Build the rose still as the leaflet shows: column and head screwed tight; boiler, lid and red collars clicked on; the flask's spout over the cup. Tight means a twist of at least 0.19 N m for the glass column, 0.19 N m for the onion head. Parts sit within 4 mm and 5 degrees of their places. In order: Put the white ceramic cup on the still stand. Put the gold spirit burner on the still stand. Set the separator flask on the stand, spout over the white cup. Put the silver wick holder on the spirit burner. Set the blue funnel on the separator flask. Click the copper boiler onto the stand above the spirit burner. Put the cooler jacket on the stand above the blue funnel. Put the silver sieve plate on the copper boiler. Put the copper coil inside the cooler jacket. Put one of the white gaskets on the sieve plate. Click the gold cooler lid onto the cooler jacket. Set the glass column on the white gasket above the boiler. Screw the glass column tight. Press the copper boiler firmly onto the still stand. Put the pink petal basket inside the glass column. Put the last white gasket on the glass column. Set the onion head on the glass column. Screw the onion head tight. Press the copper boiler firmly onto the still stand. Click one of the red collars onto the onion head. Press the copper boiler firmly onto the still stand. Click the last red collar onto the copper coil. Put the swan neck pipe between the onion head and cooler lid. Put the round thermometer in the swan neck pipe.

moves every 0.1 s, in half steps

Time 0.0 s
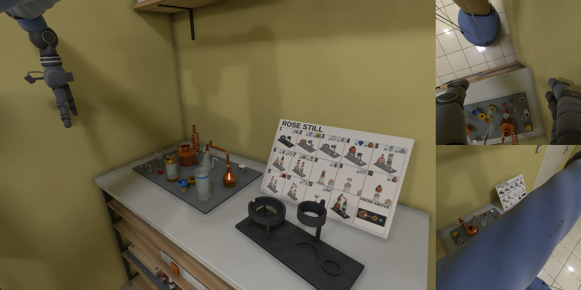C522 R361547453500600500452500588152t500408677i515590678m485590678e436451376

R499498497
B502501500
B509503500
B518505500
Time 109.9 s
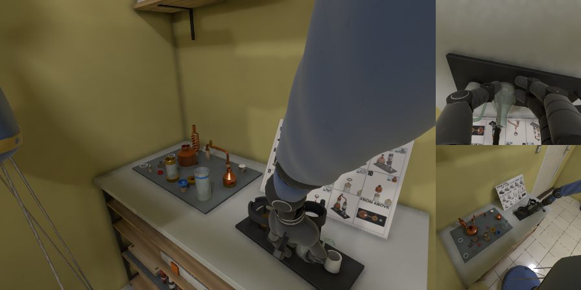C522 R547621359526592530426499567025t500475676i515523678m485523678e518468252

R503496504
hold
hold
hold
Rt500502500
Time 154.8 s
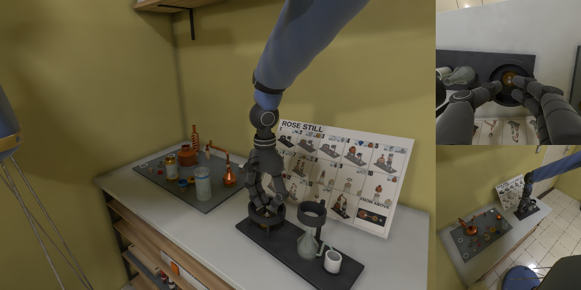C522 R532604391505600496438506578020t500475679i515518679m485518679e538462303

R457452514502508501500t500502498e501480498
R444452519503510504500t500501499i500503500m500503500e501484503
R433458523503514504500t500499499i500503500m500503500
R424464527503516504500t500497499i500505500m500505500
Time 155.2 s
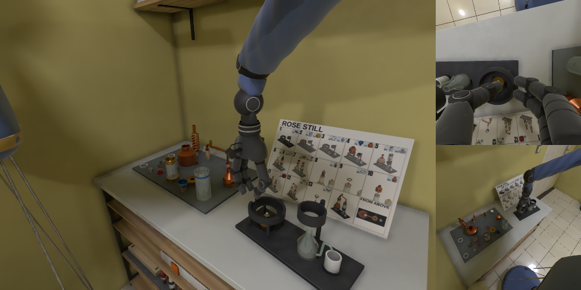C522 R520595395503600498445503583023t500476677i515521678m485521678e538459304

R420466532504516504500t500497500
R416472534504516504500t500497500i500504500m500504500
R415478536503518504500t500496500i500504500m500504500e506500541
R416482539503520504500t500496500i500504500m500504500e506498550
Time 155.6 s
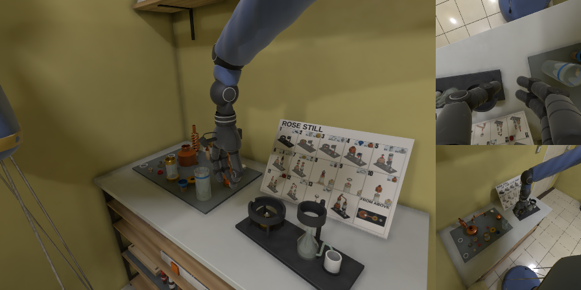C522 R503590403500600501456500590032t500472677i515526678m485526678e539458311

R416486543501520503500t500495500i500505500m500505500e507502562
R415490545502520501500t500496500i500504500e504510569
R417492546502520501500t500495500i500505500m500505500e502510572
R417496546502520501500t500496500i500504500m500504500e500510576
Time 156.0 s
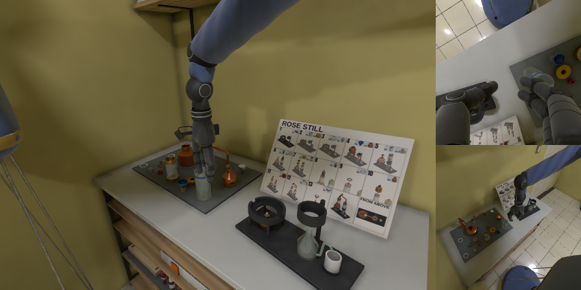C522 R486588412500600502470498595042t500467677i515532678m485532678e540459328

R422498549502520501500t500496500i500504500m500504500e499512580
R425500552502518501500t500496500i500504500m500504500e495514582
R434506557502514501500e491518582
R443506566502512501500t500497500i500503500m500503500e488514583
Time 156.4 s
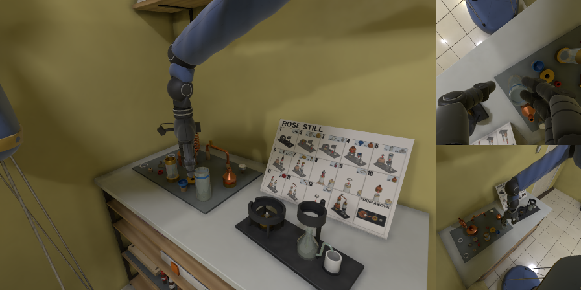C522 R471589424500600503482497598051t500462677i515536678m485536678e539461348

R453520568e484524581
R458528571502504501500t500498500i500502500m500502500e482526576
R467534566
R473540558
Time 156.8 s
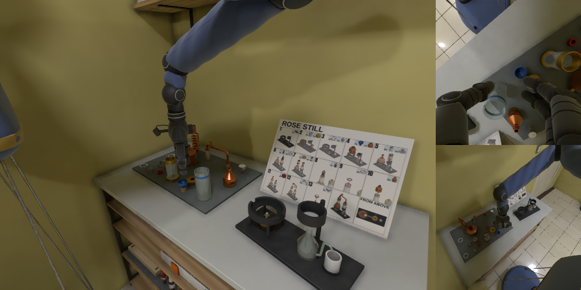C522 R463596439500600503485497599055t500461677i515538678m485538678e534466366

R478544545
R483542534
R488536523
R491532513
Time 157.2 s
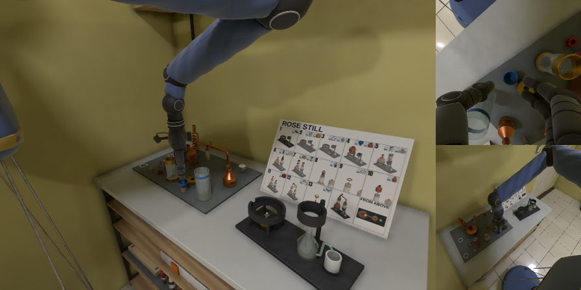C522 R460605446500600503485497599055t500460677i515538678m485538678e531474375

R494524508
R496516504
R496506500500500500500
hold
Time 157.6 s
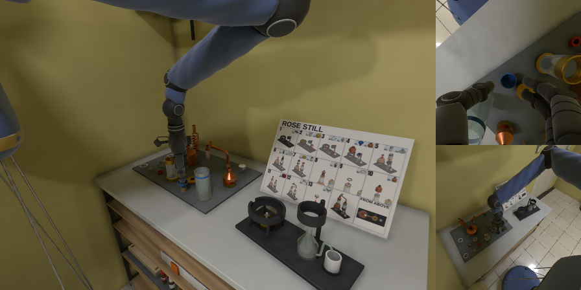C522 R460608447499600503485497599055t500460677i515538678m485538678e530477376

R497498501
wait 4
R498502499e500498500
R498506499t500501500
R496512500t500504500i500497500m500497500
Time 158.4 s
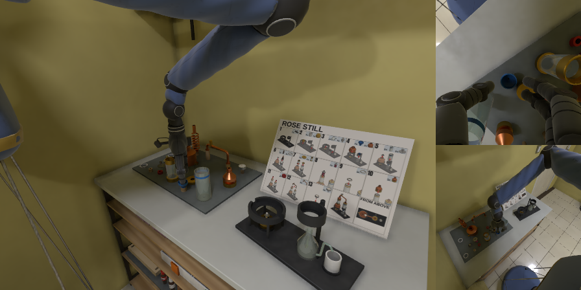C522 R460610447500600503485497599055t500461677i515538678m485538678e530477377

R496516500t500503500
R496522500t500505499i500495499m500496499
R496522500t500501500i500498500m500498500
R496520500t500504500i500498500m500498500
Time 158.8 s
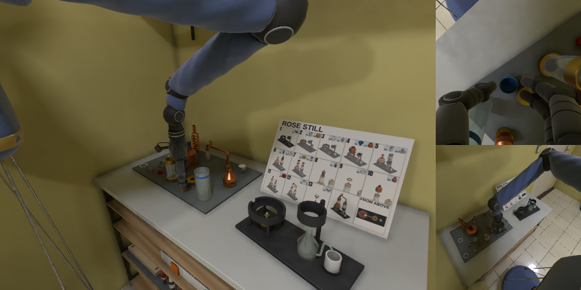C522 R459615447499600503485497599047t500465676i515534678m485534678e529480377

R496514498t500500501
R498508499t500503500i500498500m500498500
R497504501t500499500i500500501m500500501
R497502501
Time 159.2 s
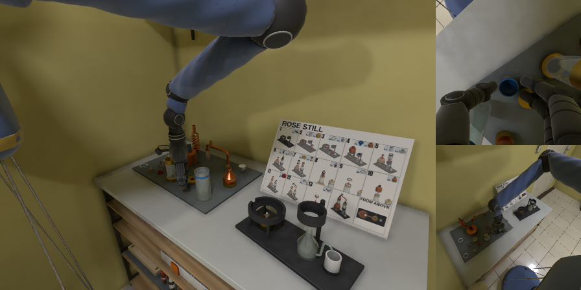C522 R459617447499600503485497599045t500466677i515533678m485533678e529482377

Ri500501500m500501500
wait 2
Rt500509500i500491500m500491500
Rt500512500i500488500m500488500
Rt500511500i500488500m500488500
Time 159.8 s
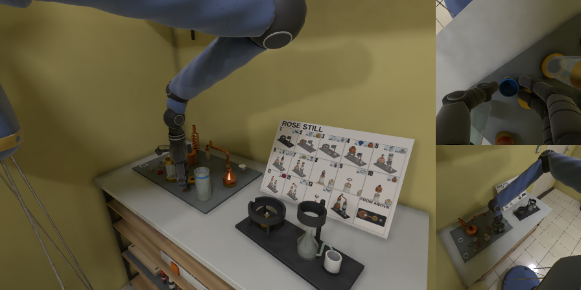C522 R459617447499600503485497599034t500472677i515528678m485528678e529482377

Rt500502499i500498499m500499499
Rt500502498m500500499
hold
Rt500505499i500496499m500497500
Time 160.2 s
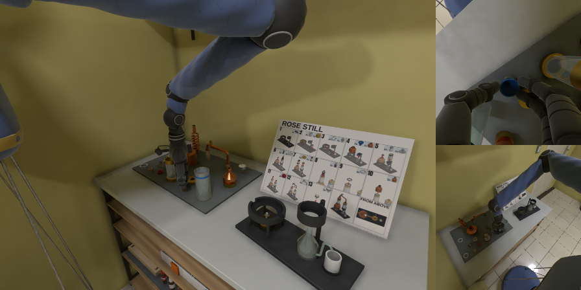C522 R459617447499600503485497599032t500472676i515527678m485527678e529482377

hold
hold
hold
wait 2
R498494499
